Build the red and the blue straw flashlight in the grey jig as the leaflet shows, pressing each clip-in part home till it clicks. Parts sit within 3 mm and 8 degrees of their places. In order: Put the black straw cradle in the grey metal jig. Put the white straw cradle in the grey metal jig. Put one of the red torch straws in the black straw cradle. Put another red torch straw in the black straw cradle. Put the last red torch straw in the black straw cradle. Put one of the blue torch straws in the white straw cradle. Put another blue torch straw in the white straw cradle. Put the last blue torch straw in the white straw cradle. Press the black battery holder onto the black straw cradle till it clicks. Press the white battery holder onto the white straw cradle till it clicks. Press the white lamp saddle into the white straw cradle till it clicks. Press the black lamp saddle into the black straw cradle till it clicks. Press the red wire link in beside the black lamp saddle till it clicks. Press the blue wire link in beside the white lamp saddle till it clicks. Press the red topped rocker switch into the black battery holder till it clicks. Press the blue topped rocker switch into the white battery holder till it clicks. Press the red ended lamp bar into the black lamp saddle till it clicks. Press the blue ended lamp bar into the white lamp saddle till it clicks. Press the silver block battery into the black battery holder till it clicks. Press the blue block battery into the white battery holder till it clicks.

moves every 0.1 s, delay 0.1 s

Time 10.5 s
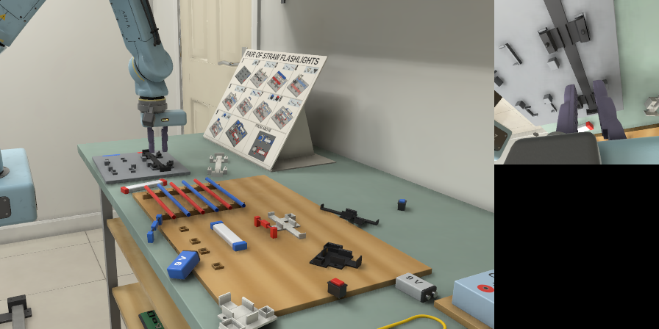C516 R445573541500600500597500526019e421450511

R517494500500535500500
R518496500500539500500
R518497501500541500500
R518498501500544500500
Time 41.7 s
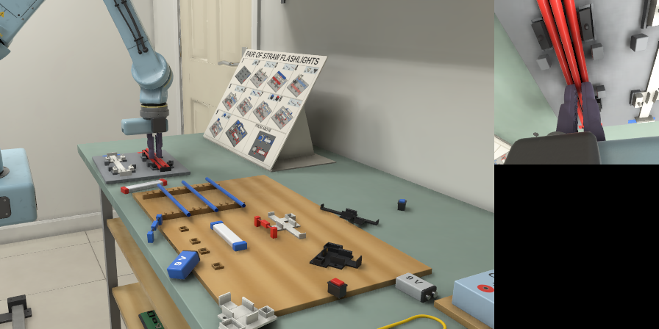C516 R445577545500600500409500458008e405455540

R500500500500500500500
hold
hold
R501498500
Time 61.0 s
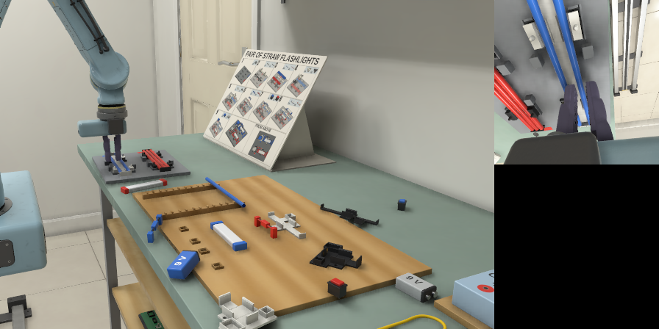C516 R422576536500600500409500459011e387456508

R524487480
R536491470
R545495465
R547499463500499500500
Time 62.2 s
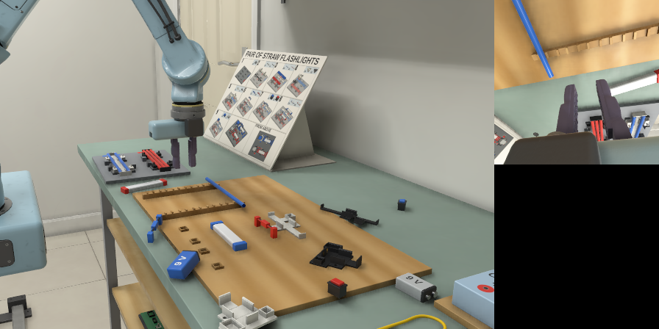C516 R476570493500600500410500456022e430453487

R531500475
R525502480
R518504485
R511505491
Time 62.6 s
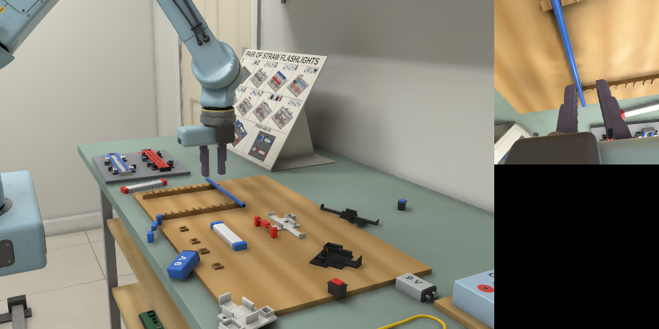C516 R489570483500600500410500456022e439456483

R506504495
hold
hold
hold
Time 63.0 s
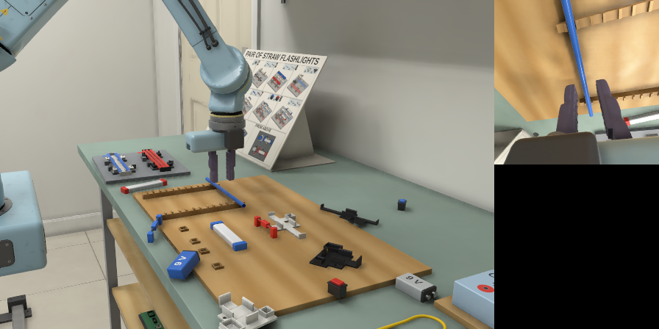C516 R491571481500600500410500456022e440457482

R500504500500499500494
R499508499
R499510499
R499509499
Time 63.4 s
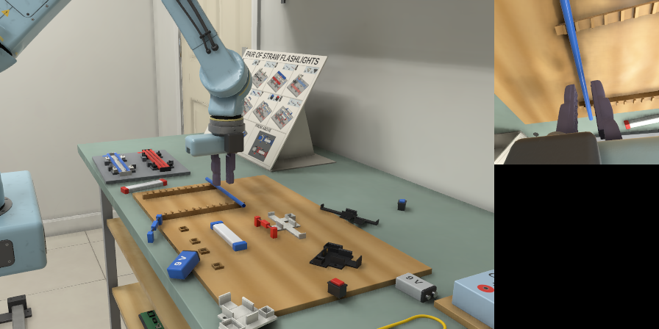C516 R491574481500600500411500455016e442458482

R499508499
R499507499
R499505500
R499503500
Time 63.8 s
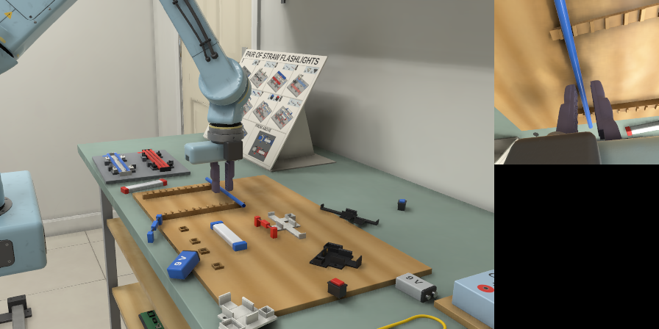C516 R491577480500600500411500455016e444459482

hold
hold
R499499500500500500484
hold
R500500500
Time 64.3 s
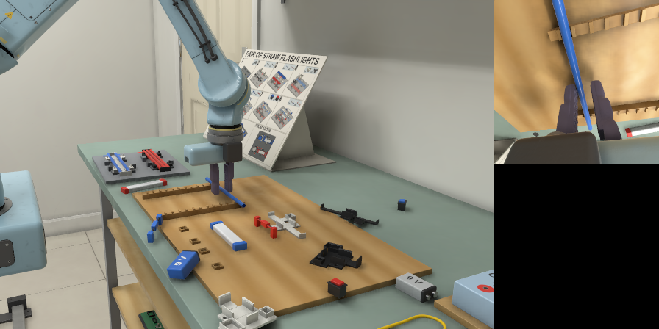C516 R490577480500600500411500455011e443459482

hold
hold
hold
R500493500
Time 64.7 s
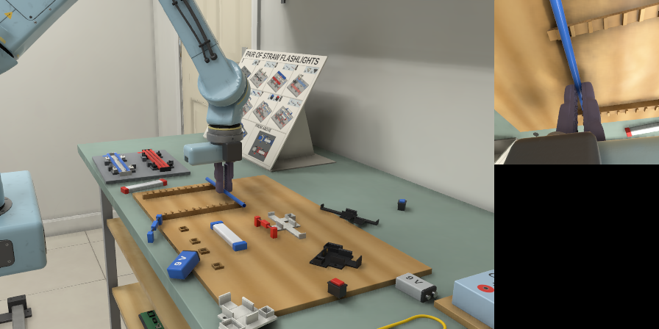C516 R490577480500600500411500455006e443459482

R498487501
R491486507
R483489515
R471491525
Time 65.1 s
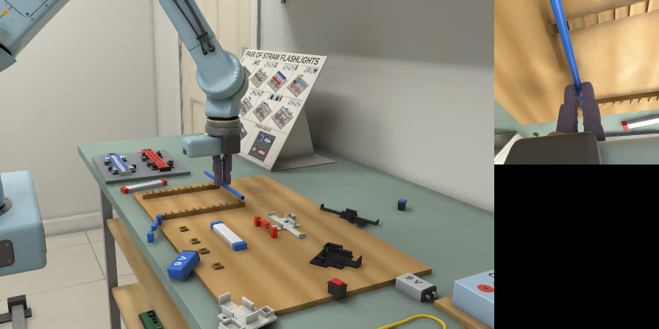C516 R489573481500600500411500455006e440457482

R461494533500501500500
R456496539
R455498540
R455499540
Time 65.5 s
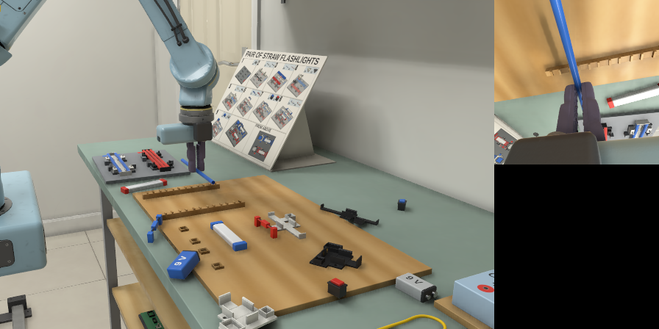C516 R471570497500600500410500456006e423452491

R454500540500501500500
R453500540
R453501539500501500500
R455501538
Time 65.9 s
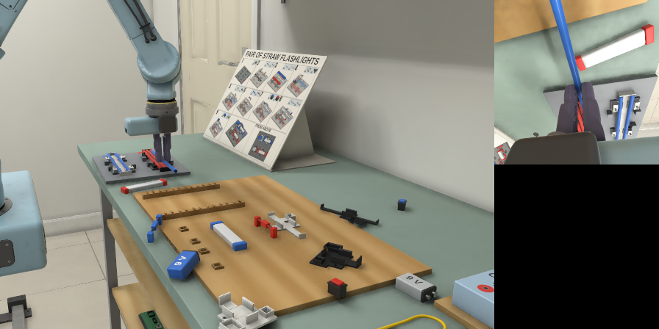C516 R451570514500600500410500457006e406451499

R457501538
R460501535500501501500
R465502531
R473503525
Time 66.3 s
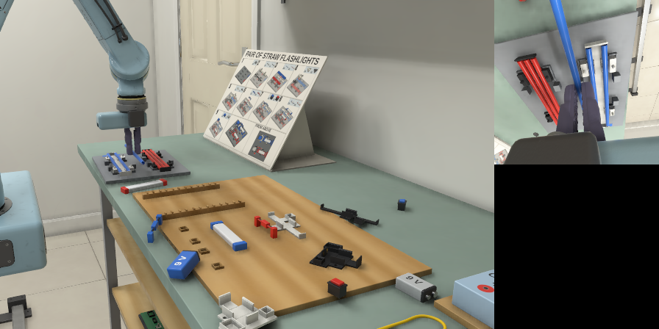C516 R433571529500600500409500458006e392453505

R479505519
R487507511
R495508505
R499505502
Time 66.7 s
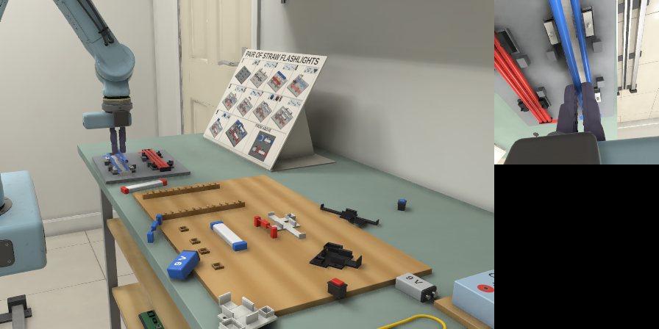C516 R425573536500600500409500458006e388455507

hold
hold
R500503500
R500506500
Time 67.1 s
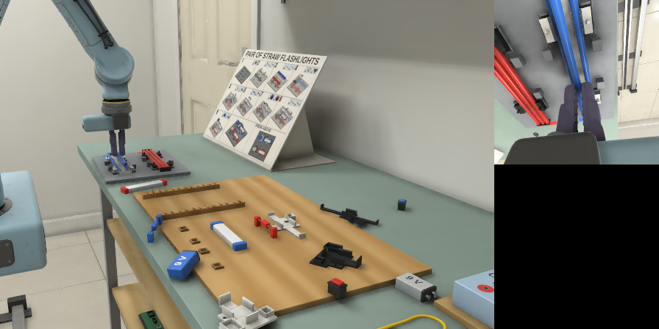C516 R425574537500600500409500458006e388456508

R499507500
R499506499
R500504499
R501503500501500500500
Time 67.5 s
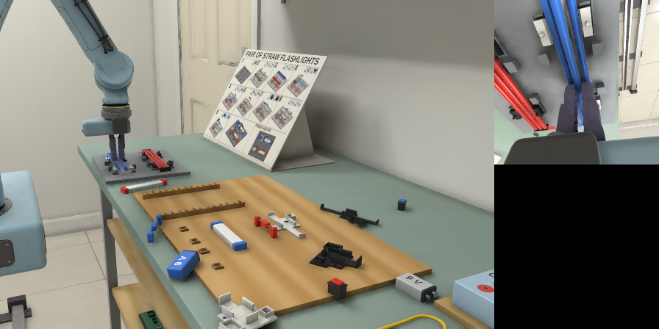C516 R425577536500600500409500458006e389457510

hold
hold
hold
R500500500500500500514
R500500500500500500505
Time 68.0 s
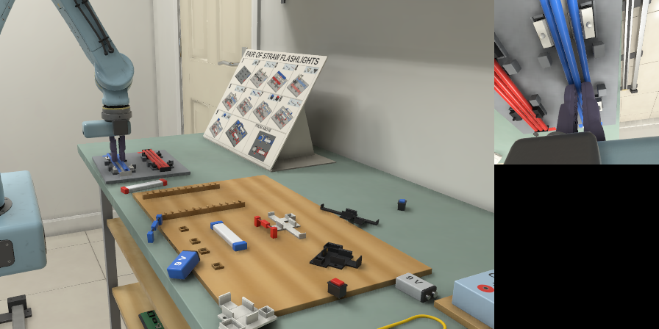C516 R425577537500600501409500458006e390457510

hold
hold
R500499500
R500498500
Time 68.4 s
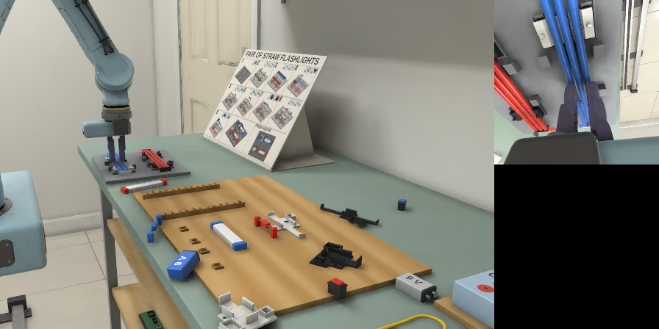C516 R425577537500600501409500458011e389457510

R500494500
R500488500
R504485495
R513487486500499500500
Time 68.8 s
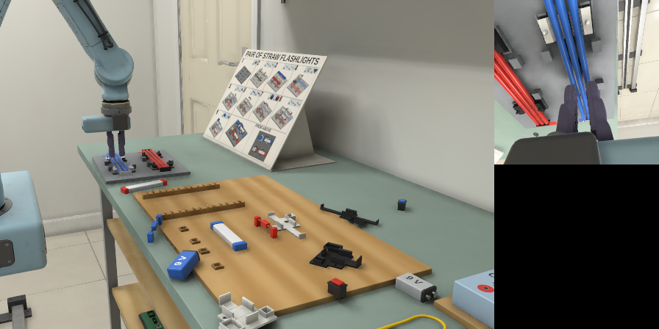C516 R425573536500600501409500458011e388455507

R524491475500498500500
R535495463500496500500
R541497455500495500500
R544498452499495500500
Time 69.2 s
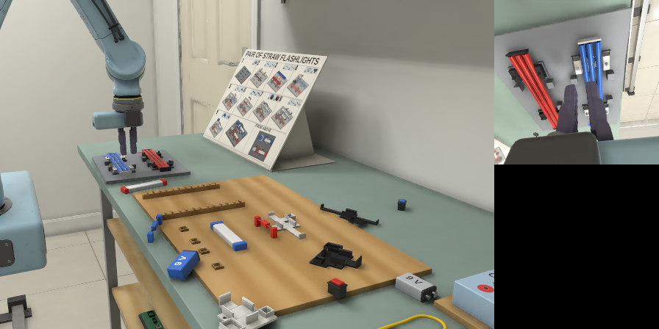C516 R439570521500600501411500454011e400450500

R544498452499494500500
R543498454500493500500
R544498453500493500500
R545499451500493499500
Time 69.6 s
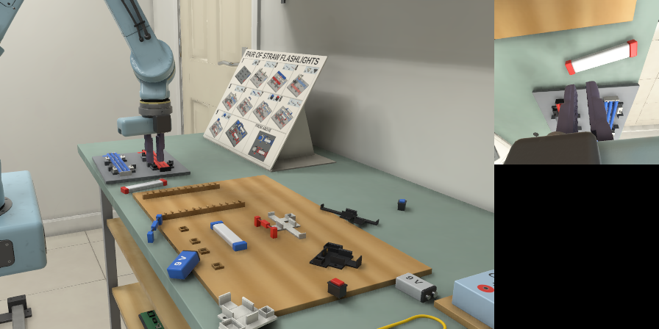C516 R456569504499600501416500446011e413448492

R544501453500493499535
R543501453500493500500
R544501453499492500500
R545501453499492500500
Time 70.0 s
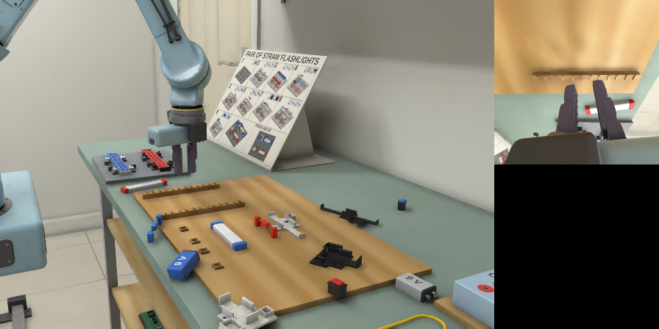C516 R475569483500600501422500437025e430449481

R545501453500492500500
R544500452500492500500
R543499452500493500500
R544500453500493500500
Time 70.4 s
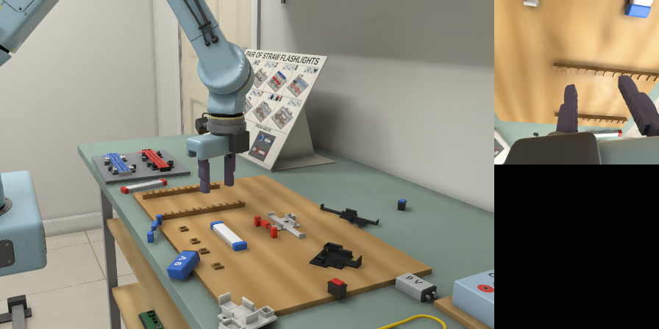C516 R496569460499600500431500427046e447454465

R545500453500493499500
R545499452500493499500
R545499451500493499500
R546501451500494500500
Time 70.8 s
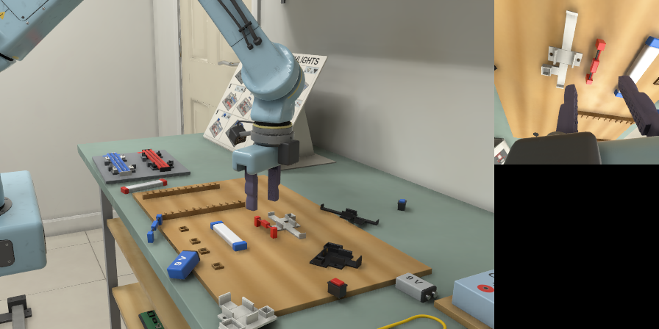C516 R516569439500600500440500420046e459461452

R542502455500495500500
R536502462500496500500
R531501468500497499500
R526502474500498499500
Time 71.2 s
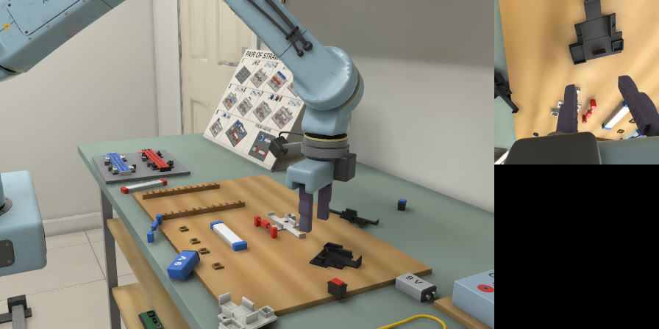C516 R531570424499600500445500417046e467469443

R518504481
R511506489499499500500
R505506495
hold
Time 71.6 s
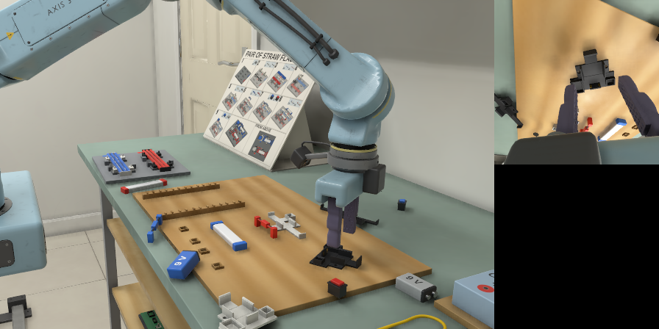C516 R538572416499600500447499415046e472477437

hold
hold
R499504500500500499494
R499508499
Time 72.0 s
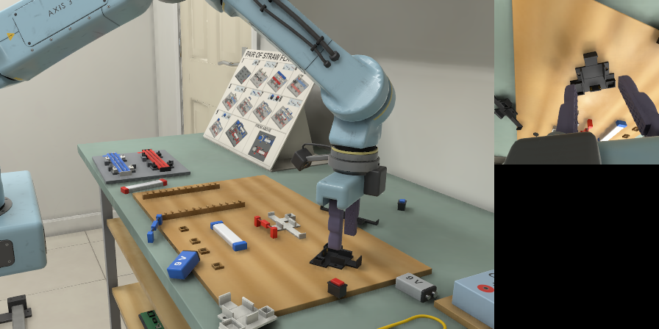C516 R538572416500600500447500415046e472477437

R499510499
R499510499
R499508498
R499507498
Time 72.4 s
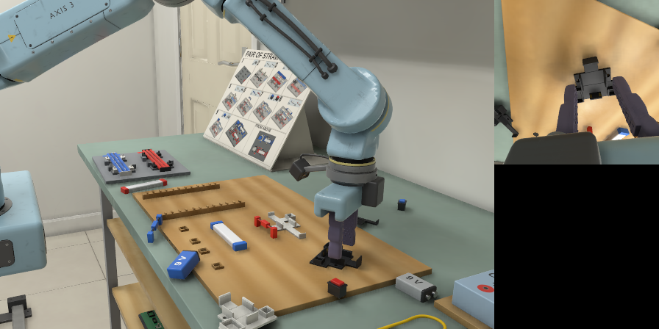C516 R537576416500600500447500415040e473479436

R499505498
hold
hold
R500500500500500500460
hold
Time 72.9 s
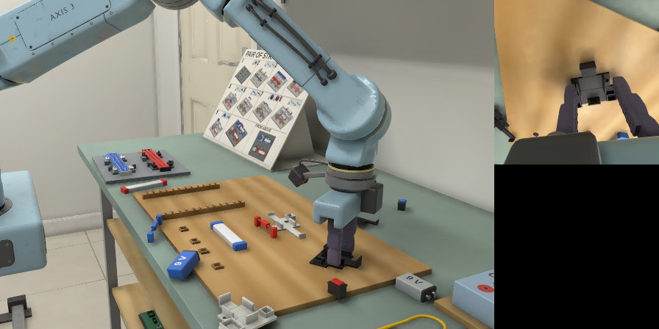C516 R537578415500600500447500415040e474480436

hold
hold
hold
hold
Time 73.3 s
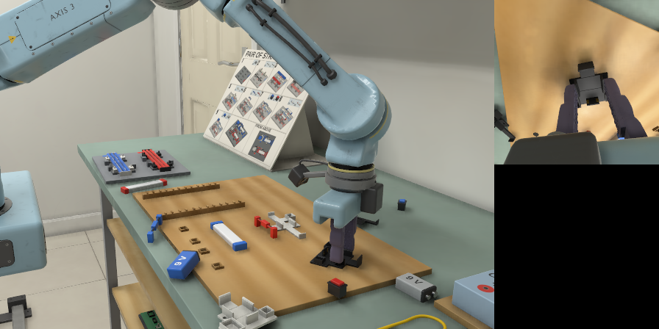C516 R537578415500600500447500415030e474480436

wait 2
R499494500
R498487501
R494482508
R489482517500501500500
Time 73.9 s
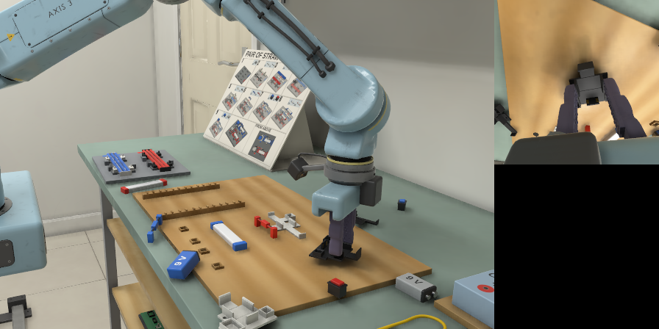C516 R536573416500600500447500416030e471476437

R479485531500503500500
R471489543500505500500
R465494550500506501500
R463498551500507501500
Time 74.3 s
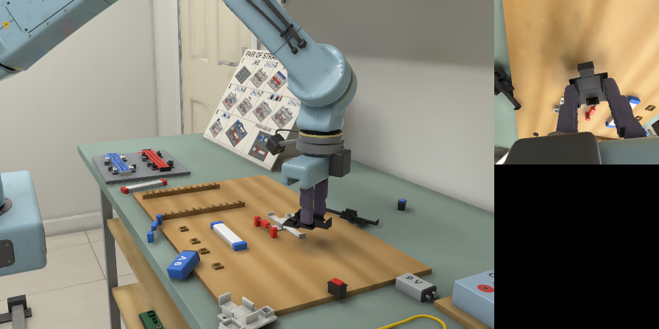C516 R524569433500600500441500419030e463465448

R463500552500507501500
R464500553500507500500
R464500553500508500500
R465499551500509500500
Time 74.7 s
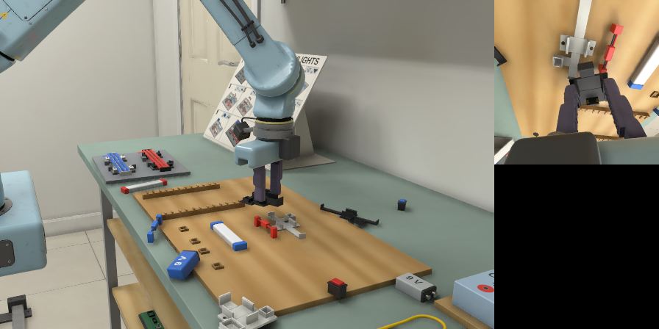C516 R510569453501600500433500425030e455459459

R465500551500509501500
R464500551500508501500
R465499551501508500500
R465499550501509500500
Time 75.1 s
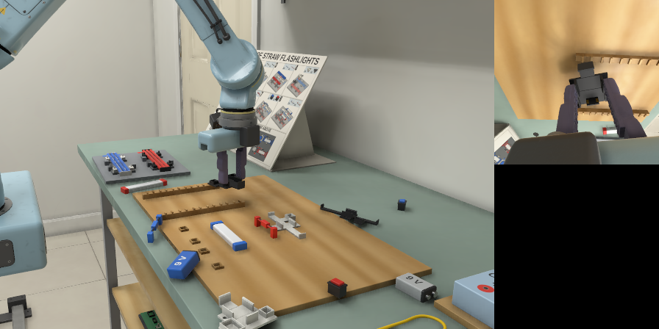C516 R493568478500600500423500436030e441454477

R466501550500509500500
R465501552500508500500
R463501554500508500500
R465501552500508500500
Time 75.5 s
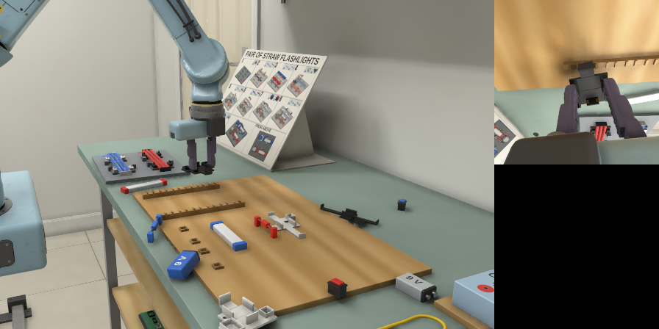C516 R479569497500600500416500445030e431453487

R465500551500507501500
R465499549500506501500
R468500544500505500500
R471501540500504500500
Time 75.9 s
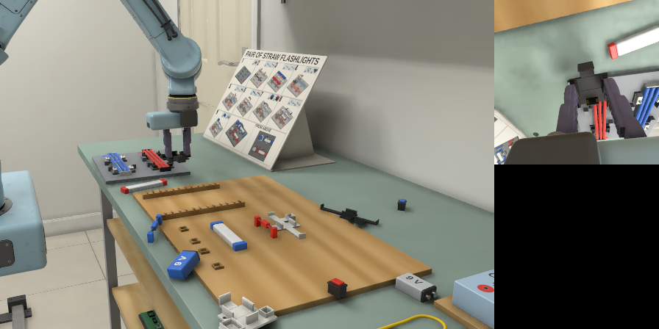C516 R462569521500600500411500455030e414455501

R477502532501503500500
R482504525501502500500
R490506515
R496507508
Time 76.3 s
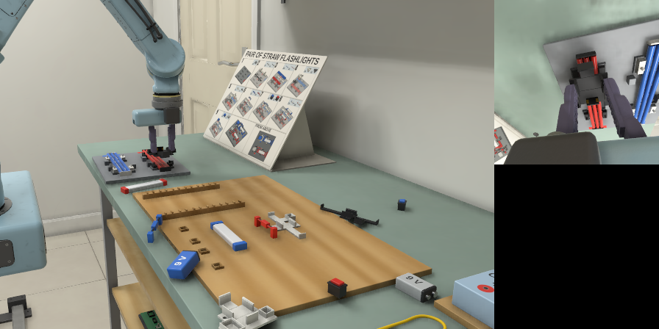C516 R455570532500600500409500458030e407458506

R499505503
hold
hold
hold
R500503498499501500500
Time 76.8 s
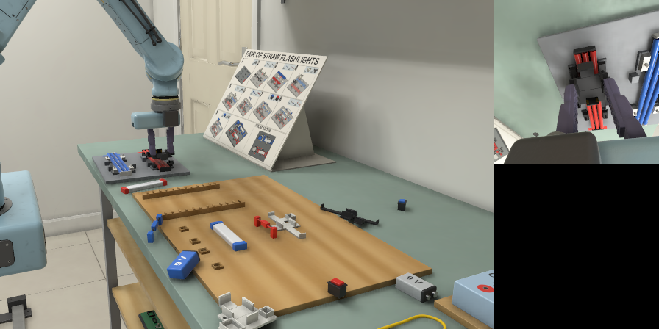C516 R454571533500600500409500458030e407459507

R500505498499502500500
R500506499
R500505499
R500505499
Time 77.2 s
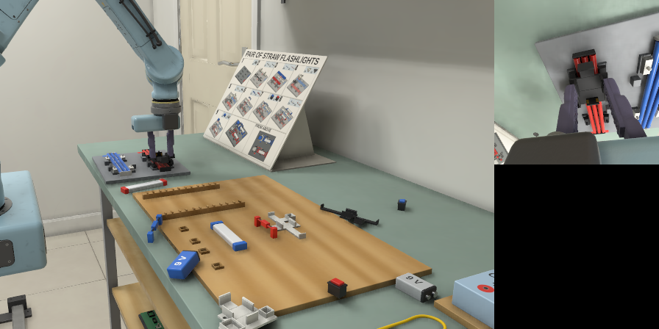C516 R454574532500600500408500460030e408460508

R500504500
R499504500
R499504500
R499505500
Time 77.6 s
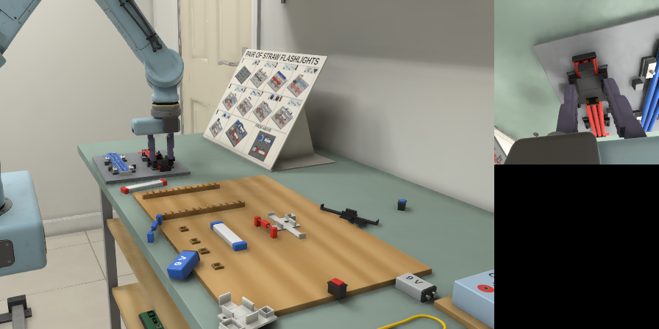C516 R454575532500600500408500460030e409461509

R500506500
hold
R499506500
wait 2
R500504500
R501502500500500500515
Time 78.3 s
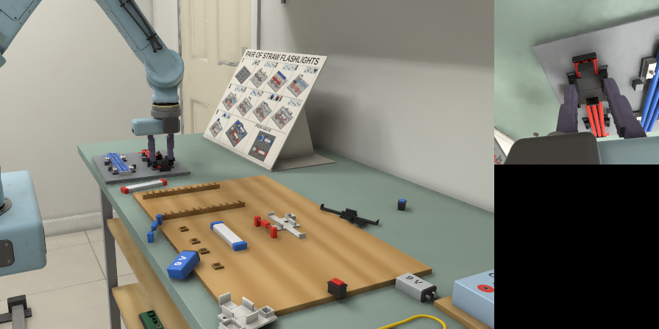C516 R454575532500600500408500460030e409461509

R501501500500500500506
hold
hold
hold
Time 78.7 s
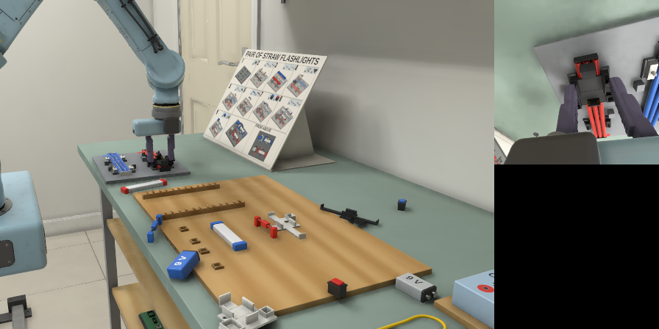C516 R454575532500600500408499460036e409461509

R501498501
R501495501
R501490501
R501486498
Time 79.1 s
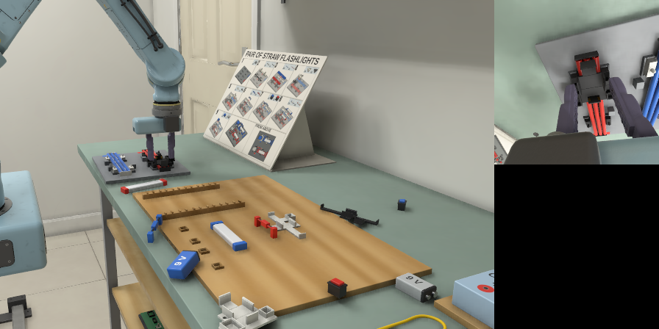C516 R455574532499600500408499460036e409460509

R504486488
R508491475500499500500
R513495461500498500500
R515497450500498500500
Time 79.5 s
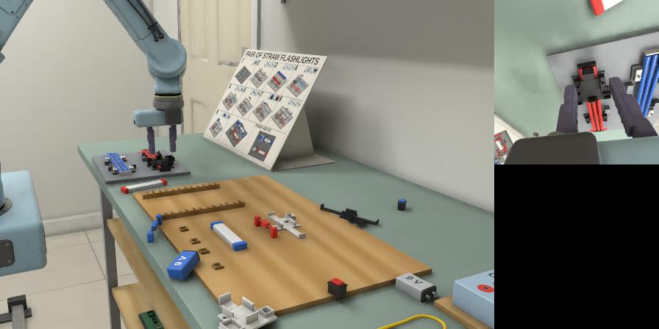C516 R457569525500600500409500459036e409456504

R516497443500498500500
R518498440500498500500
R518499440500497500500
R519500439499497500500
